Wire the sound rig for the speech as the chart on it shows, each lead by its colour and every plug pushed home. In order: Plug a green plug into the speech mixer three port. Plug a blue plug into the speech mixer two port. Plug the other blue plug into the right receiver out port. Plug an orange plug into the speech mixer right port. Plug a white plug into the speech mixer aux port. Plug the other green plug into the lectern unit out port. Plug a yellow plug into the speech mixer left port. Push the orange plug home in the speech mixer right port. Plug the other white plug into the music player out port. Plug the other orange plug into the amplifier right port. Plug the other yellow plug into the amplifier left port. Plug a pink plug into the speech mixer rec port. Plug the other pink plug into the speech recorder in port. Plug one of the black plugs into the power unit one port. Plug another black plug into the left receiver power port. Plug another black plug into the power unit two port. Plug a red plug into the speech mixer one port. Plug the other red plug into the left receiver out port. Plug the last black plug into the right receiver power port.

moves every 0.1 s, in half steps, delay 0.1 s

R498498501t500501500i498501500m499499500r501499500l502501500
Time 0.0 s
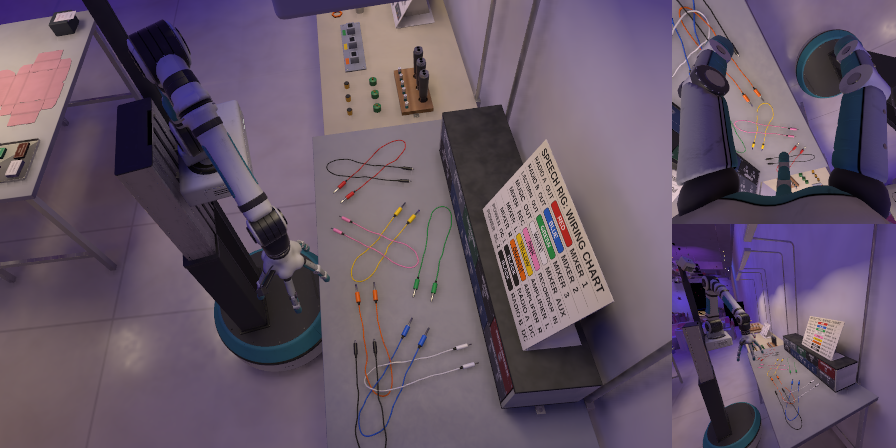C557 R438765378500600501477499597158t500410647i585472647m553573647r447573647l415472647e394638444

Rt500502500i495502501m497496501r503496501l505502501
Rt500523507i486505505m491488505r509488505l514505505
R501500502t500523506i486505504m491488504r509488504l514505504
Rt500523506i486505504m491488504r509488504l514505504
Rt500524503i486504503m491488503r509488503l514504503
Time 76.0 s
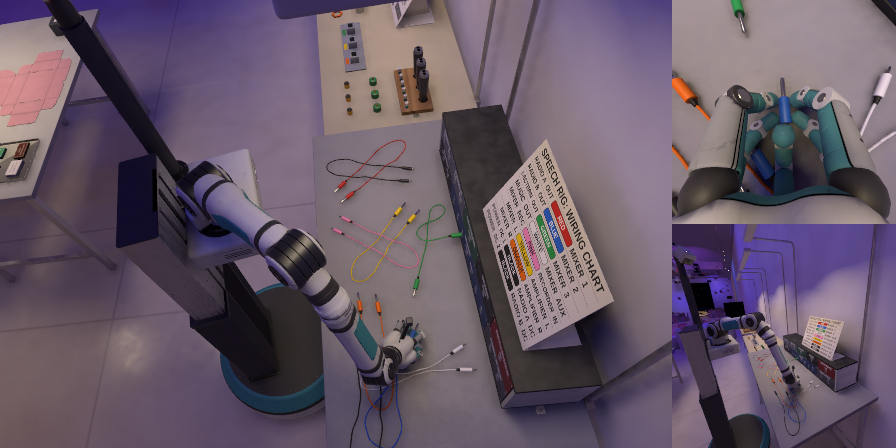C557 R512840361537574556516554417026t500475647i524492647m511513646r512483593l486496645e454704359

Rm491494496l512504493
Rm492495496
Rm493499498l509504494
Rm492500498
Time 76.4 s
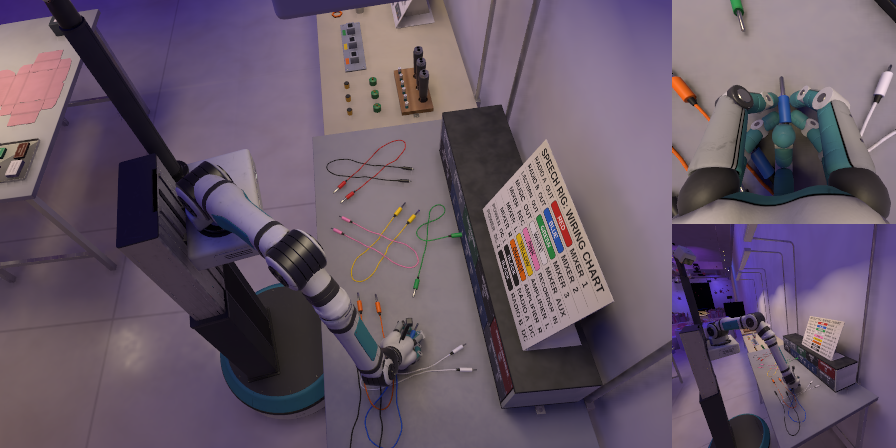C557 R512840361537575556516554417024t500475647i524492647m510510645r512483593l489496644e454705359

Rl508505495
hold
Rm492501498
Rm492501499l508504495
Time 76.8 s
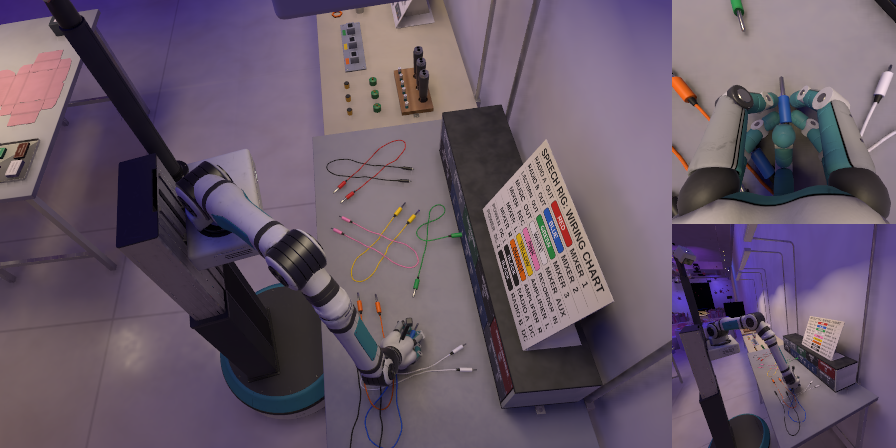C557 R512840361537575556516554417024t500475647i524492647m511510645r512483593l489496644e454705359

hold
hold
hold
hold
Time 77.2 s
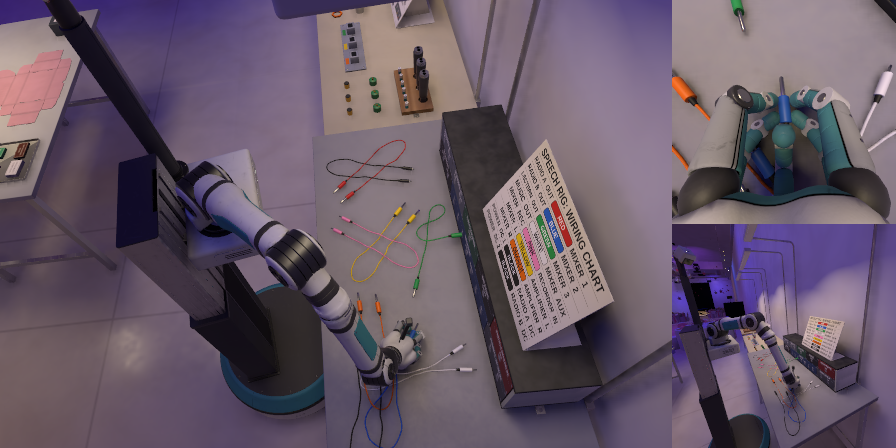C557 R512840361537575556516554417024t500475647i524492647m510510646r512483593l489496644e454704359

hold
R499500503
R499498503
R499494503
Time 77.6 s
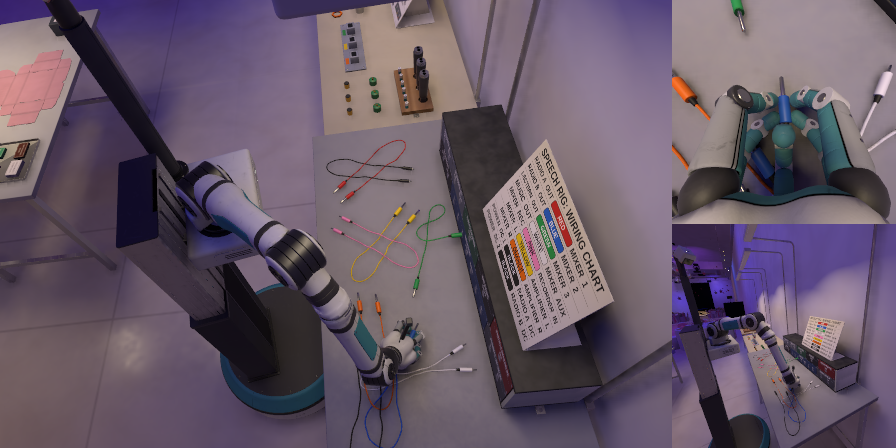C557 R512840361537575556516554417024t500475647i524492647m510511646r512483593l489495643e454704359

R497490503m493499498l508505495
R497484503m493497497l507505495
R499482503m494494496l505504496
R498486501m494492496l503504498
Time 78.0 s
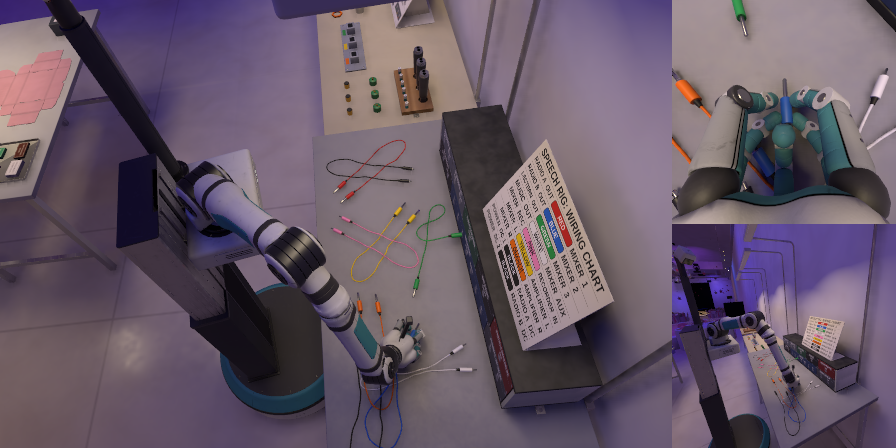C557 R512837361537575556516554417026t500475647i524492647m508515647r512483593l491496642e454702360

Rl502505498
hold
hold
R496474502m493494496
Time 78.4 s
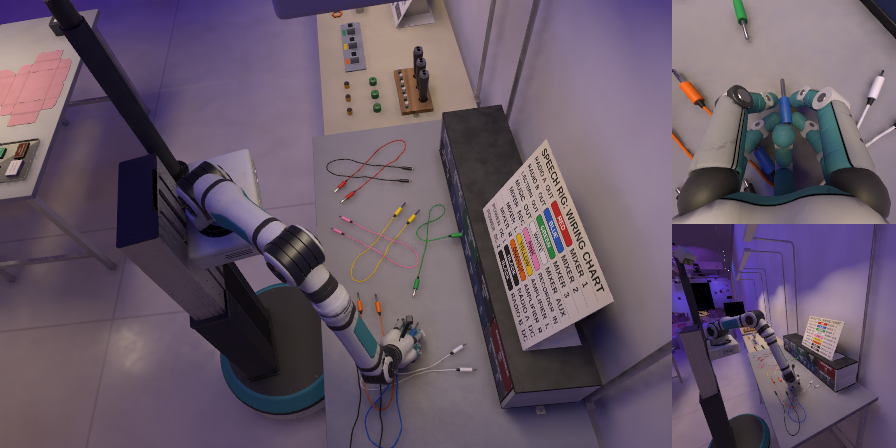C557 R512837361536575556516554417025t500475647i524492647m508514648r512483593l489497643e453701359

R496454502
R496464502m492495496l505504496
Rl506503496
Rm492495497
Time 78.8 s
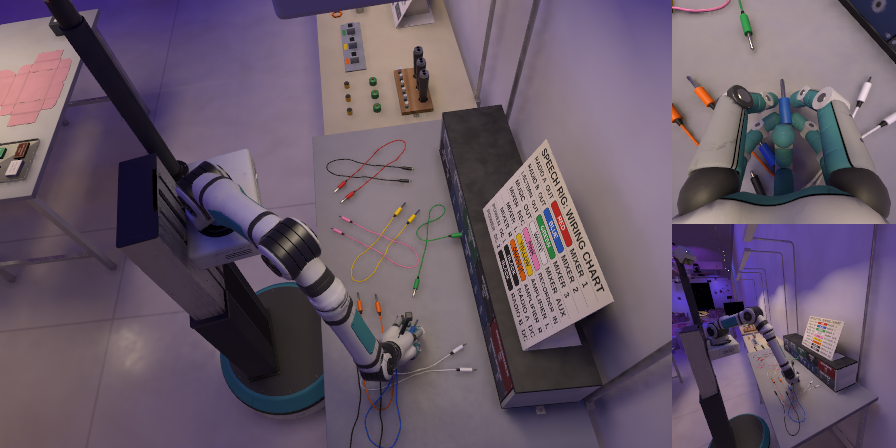C557 R512830361537575556516554417025t500475647i524492647m507515648r512483593l489497643e452696360

hold
hold
R498482501
R499462498
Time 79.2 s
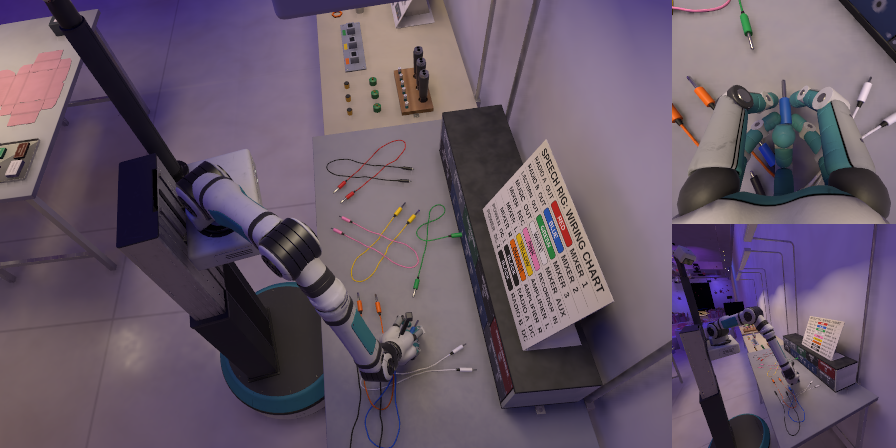C557 R512829361536575556516554417026t500475647i524492647m505516649r512483593l489496643e452695361

R497432497
R494408496500502500500
R488394492500504500500
R484392487500506500500
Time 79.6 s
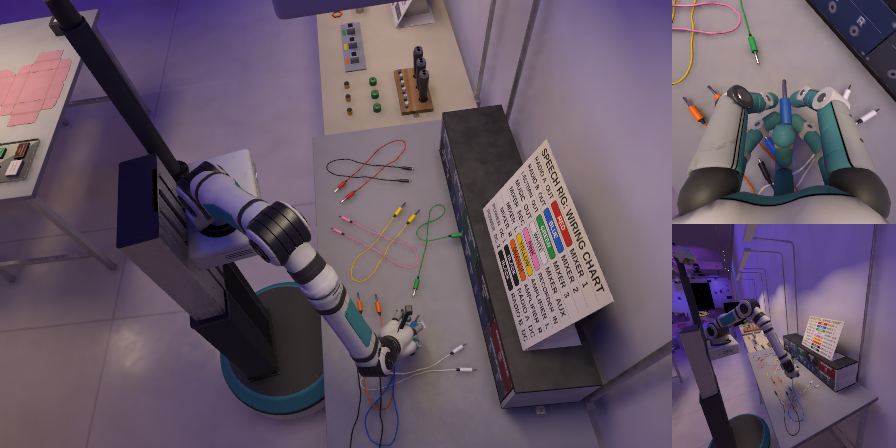C557 R511811359538575555514554417026t500475647i524492647m505517649r512483593l490496643e447680364

R480388482500510500500
R476386478502514499500
R473386477502518499500
R473388477500522500500
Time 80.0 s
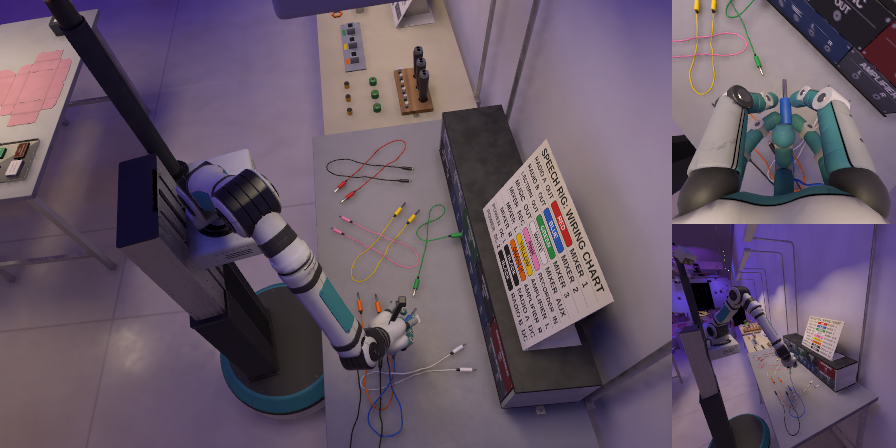C557 R507790355543575551507554416026t500475647i524492647m505517649r512483593l490496643e439666368

R478388479501524502500
R481390480501526502500
R479390481500526500500
R479390481502526499500
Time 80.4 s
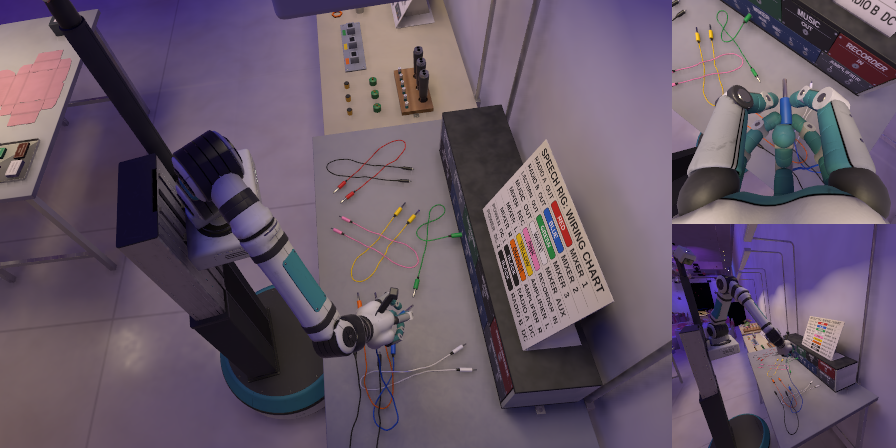C557 R502762349553575540488553416026t500475647i524492647m505517649r512483593l490496643e422647381

R479388481502526499500
R480388482500524500500
R482388482500524500500
R485388485500526500500
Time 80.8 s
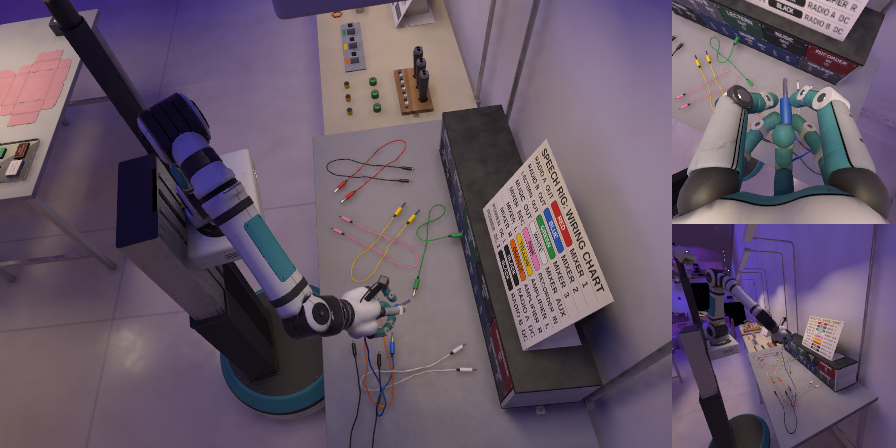C557 R498740345559575531474554420026t500475647i524492647m505517649r512483593l490496643e412639391

R486388488500526500500
R487388490500526500500
R492388490500526500500
R495388493500526500500
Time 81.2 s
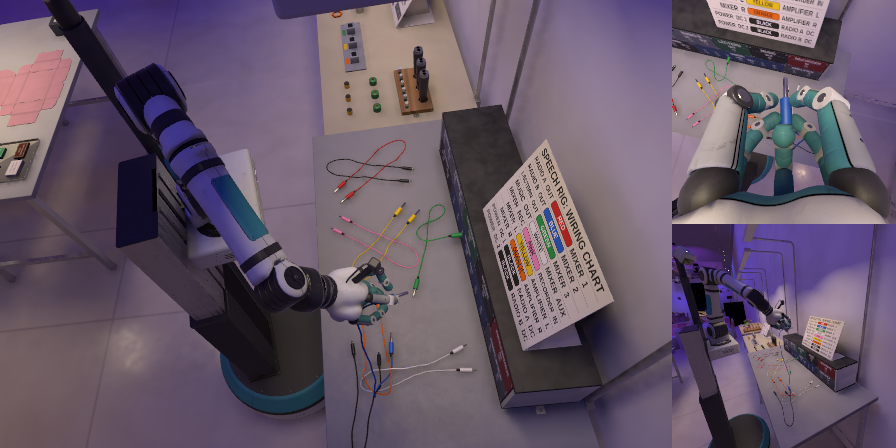C557 R496716342564575518458554427026t500475647i524492647m505517649r512483593l490496643e401634405

R497386499500526500500
R498384501500526500500
R499384503500524500500
R499382503500524500500
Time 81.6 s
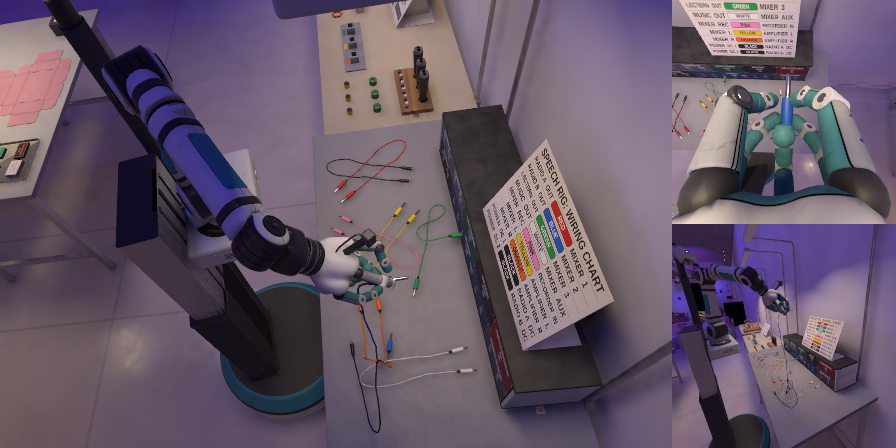C557 R495690341566575505444554437026t500475647i524492647m505517649r512483593l490496642e393632416

R500382500500522500500
R502384499500518500500
R503388497500512500500
R502394495500508500500
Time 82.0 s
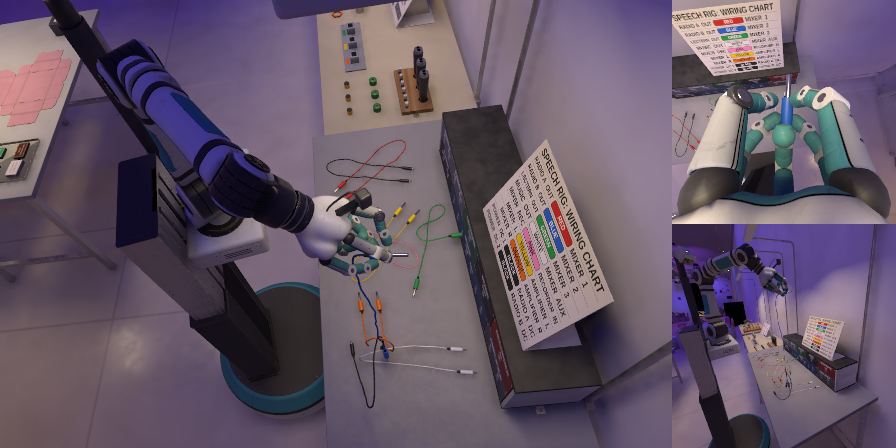C557 R496661340566575494435554446026t500475647i524492647m505517649r512483593l490496642e389632420

R501412497500506500500
R500432500
R500464500
R500488500
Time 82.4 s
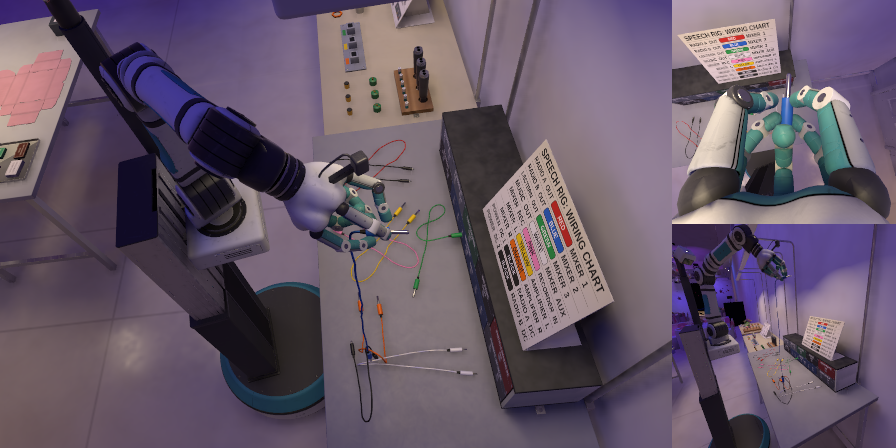C557 R496646340566575492433553448026t500475647i524492647m505517649r512483593l490496642e391632418

hold
hold
R500500500
hold
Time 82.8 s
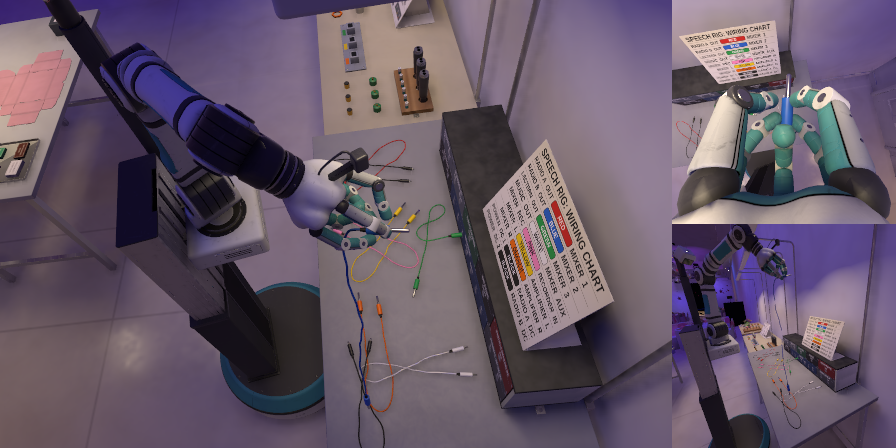C557 R496646340566575492433554448026t500475647i524492647m505517649r512483593l490496642e391632418

hold
R502502499
hold
hold
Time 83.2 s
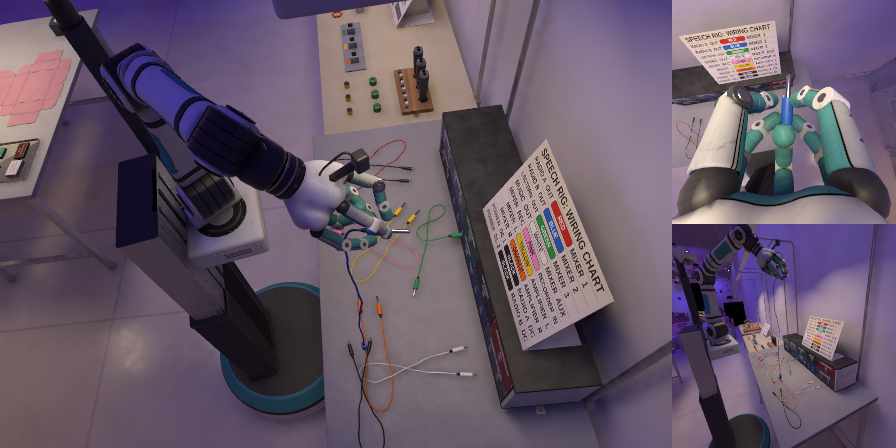C557 R496647340566575492433554448026t500475647i524492647m504517649r512483593l490496642e392632418

hold
hold
hold
hold
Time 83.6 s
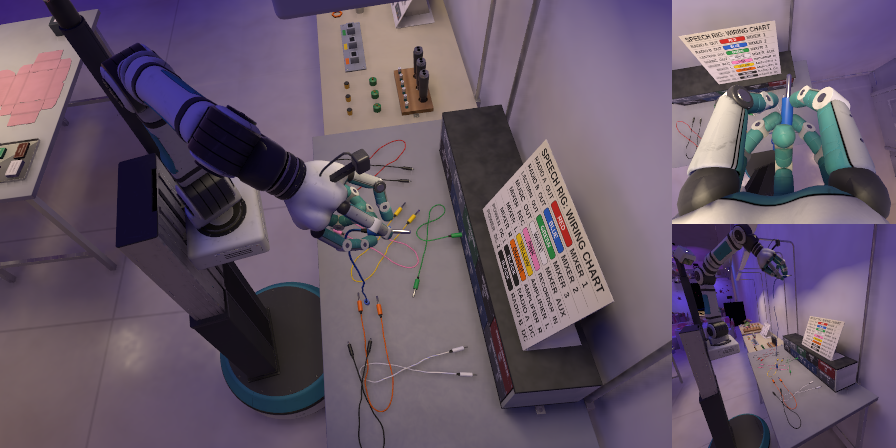C557 R496647340566575492433554448026t500475647i524492647m504517649r512483593l490496642e392632418

hold
hold
hold
hold
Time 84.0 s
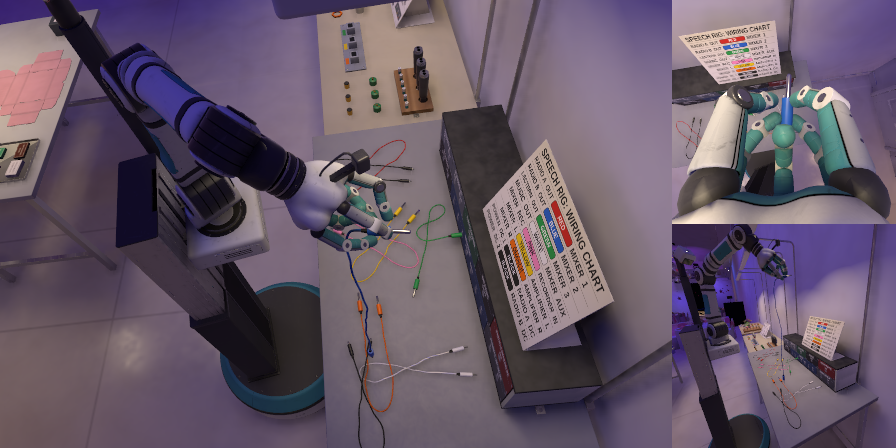C557 R496647340566575492433554448026t500475647i524492647m504517649r512483593l490496642e392632418

hold
hold
hold
hold
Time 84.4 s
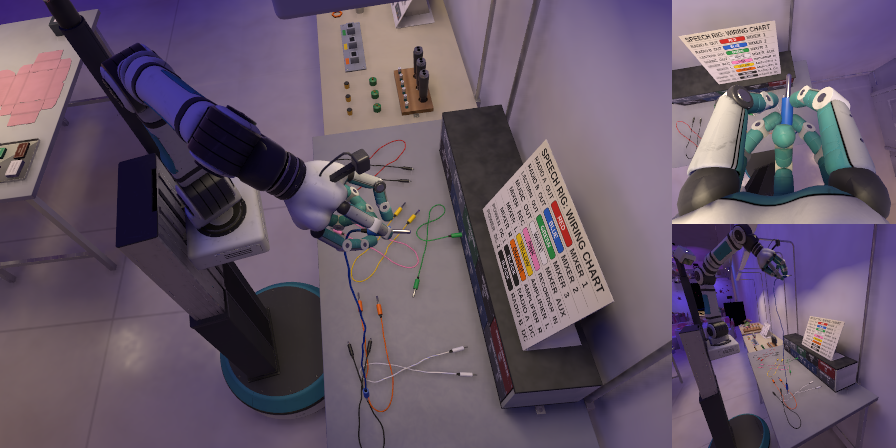C557 R496647340566575492433554448026t500475647i524492647m504517649r512483593l490496642e392632418

hold
hold
hold
hold
